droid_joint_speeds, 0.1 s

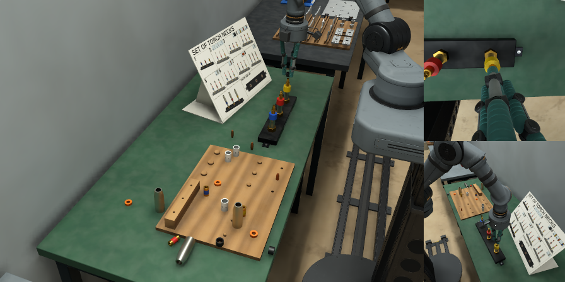R joints 67 -33 38 106 -11 43 -88, 430 -347 155, 0 0 -100, 68 -73 -1, 20. Torso joints 873. Base. Camera 165 1161 892, 29 -76 -58, -93 -36 0

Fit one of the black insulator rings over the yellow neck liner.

[-0.01, 0.01, 0.02, -0.02, 0.00, 0.01, 0.00, 1.00, -0.001, 0.000, 0.000, 0.00]
